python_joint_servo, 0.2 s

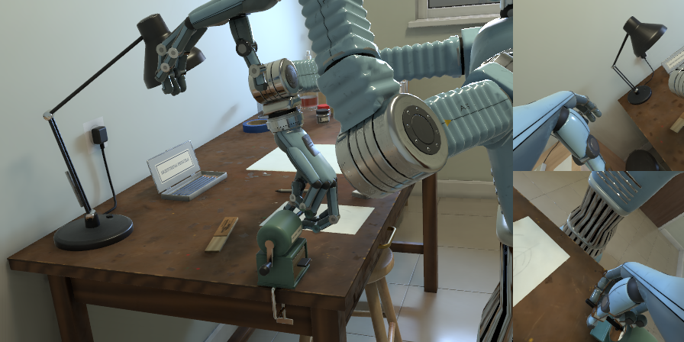R joints 101 13 -66 78 98 -94 -96, 447 163 82, 57 6 -82, -82 2 -57, 23, tips 16 69 128, 26 109 127, 7 109 127, -9 63 72, -20 60 63. L joints 48 82 26 115 80 -107 31, 485 352 357, 0 0 -100, -100 0 0, 108, tips 16 -23 126, 25 -155 127, 7 -155 127, -11 -156 122, -28 -156 103. Torso joints 247. Camera 84 1124 483, 40 -87 -29, -92 -39 -10
right.servo_j([1.757, 0.227, -1.154, 1.359, 1.712, -1.643, -1.671])
right.gripper.move(0.023)
right.move_thumb(0.016, 0.069, 0.128)
right.move_index(0.026, 0.109, 0.127)
right.move_middle(0.007, 0.109, 0.127)
right.move_ring(-0.009, 0.063, 0.072)
right.move_little(-0.020, 0.060, 0.063)
left.servo_j([0.838, 1.438, 0.447, 1.999, 1.393, -1.859, 0.533])
left.gripper.move(0.108)
left.move_thumb(0.016, -0.023, 0.126)
left.move_index(0.025, -0.155, 0.127)
left.move_middle(0.007, -0.155, 0.127)
left.move_ring(-0.011, -0.156, 0.122)
left.move_little(-0.028, -0.156, 0.103)
torso.move(0.247)

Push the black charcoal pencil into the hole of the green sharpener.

right.servo_j([1.749, 0.242, -1.153, 1.381, 1.711, -1.644, -1.665])
right.move_thumb(0.016, 0.070, 0.128)
right.move_middle(0.007, 0.109, 0.128)
right.move_ring(-0.009, 0.062, 0.071)
right.move_little(-0.020, 0.061, 0.063)
left.servo_j([0.839, 1.438, 0.446, 1.999, 1.393, -1.859, 0.534])
